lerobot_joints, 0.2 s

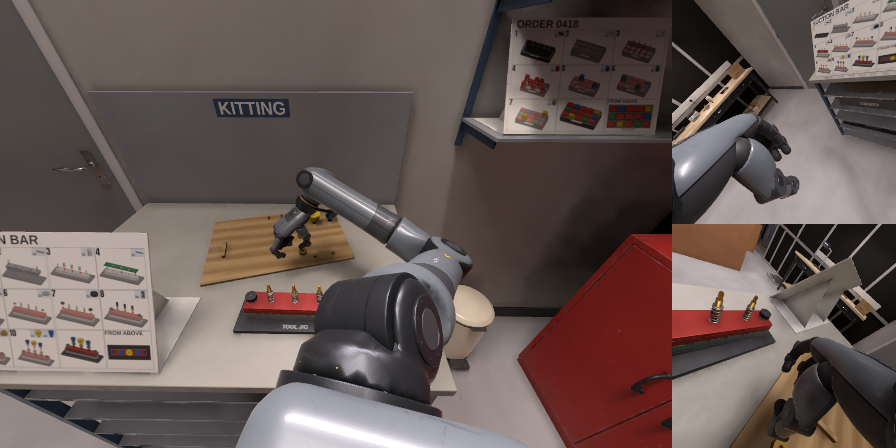R joints -36 53 49 109 98 -85 -54, 309 -567 928, 0 1 -100, 79 62 1, 24, tips 17 19 107, 27 76 111, 6 43 75, -13 40 66. L joints 75 126 -60 142 105 -51 25, 450 300 1128, 0 0 -100, -96 29 0, 32, tips 17 -22 124, 26 -71 124, 6 -71 124, -13 -40 67. Torso joints 646. Base. Head -77 36. Camera 69 -85 1416, 18 -78 -59, -98 -22 0
{"right_j1.pos": -36.3, "right_j2.pos": 53.4, "right_j3.pos": 48.6, "right_j4.pos": 108.5, "right_j5.pos": 97.9, "right_j6.pos": -85.0, "right_j7.pos": -54.3, "right_grip.pos": 25, "right_thumb_x.pos": 17.3, "right_thumb_y.pos": 18.9, "right_thumb_z.pos": 107.4, "right_index_x.pos": 26.6, "right_index_y.pos": 76.0, "right_index_z.pos": 110.9, "right_middle_x.pos": 5.6, "right_middle_y.pos": 43.5, "right_middle_z.pos": 74.9, "right_ring_x.pos": -13.1, "right_ring_y.pos": 40.0, "right_ring_z.pos": 66.5, "left_j1.pos": 75.5, "left_j2.pos": 125.9, "left_j3.pos": -60.3, "left_j4.pos": 142.4, "left_j5.pos": 105.0, "left_j6.pos": -51.0, "left_j7.pos": 24.6, "left_grip.pos": 34, "left_thumb_x.pos": 16.6, "left_thumb_y.pos": -22.2, "left_thumb_z.pos": 123.6, "left_index_x.pos": 25.7, "left_index_y.pos": -70.8, "left_index_z.pos": 124.3, "left_middle_x.pos": 5.6, "left_middle_y.pos": -71.2, "left_middle_z.pos": 124.1, "left_ring_x.pos": -13.1, "left_ring_y.pos": -40.0, "left_ring_z.pos": 66.7, "t1.pos": 645.9, "forward.pos": 0.0, "left.pos": 0.0, "turn_left.pos": 0.0, "pan.pos": -77.3, "tilt.pos": 36.5}

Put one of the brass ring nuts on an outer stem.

{"right_j1.pos": -32.8, "right_j2.pos": 55.7, "right_j3.pos": 46.4, "right_j4.pos": 98.6, "right_j5.pos": 96.0, "right_j6.pos": -84.0, "right_j7.pos": -57.5, "right_grip.pos": 20, "right_thumb_x.pos": 17.3, "right_thumb_y.pos": 19.0, "right_thumb_z.pos": 108.5, "right_index_x.pos": 26.6, "right_index_y.pos": 75.0, "right_index_z.pos": 108.9, "right_middle_x.pos": 5.6, "right_middle_y.pos": 44.5, "right_middle_z.pos": 75.0, "right_ring_x.pos": -13.1, "right_ring_y.pos": 40.0, "right_ring_z.pos": 67.5, "left_j1.pos": 75.5, "left_j2.pos": 125.9, "left_j3.pos": -60.3, "left_j4.pos": 142.4, "left_j5.pos": 105.0, "left_j6.pos": -51.1, "left_j7.pos": 24.7, "left_grip.pos": 33, "left_thumb_x.pos": 16.8, "left_thumb_y.pos": -22.0, "left_thumb_z.pos": 123.6, "left_index_x.pos": 26.0, "left_index_y.pos": -70.7, "left_index_z.pos": 124.3, "left_middle_x.pos": 5.6, "left_middle_y.pos": -71.0, "left_middle_z.pos": 124.1, "left_ring_x.pos": -13.2, "left_ring_y.pos": -40.1, "left_ring_z.pos": 65.9, "t1.pos": 645.9, "forward.pos": 0.0, "left.pos": 0.0, "turn_left.pos": 0.0, "pan.pos": -77.3, "tilt.pos": 36.5}
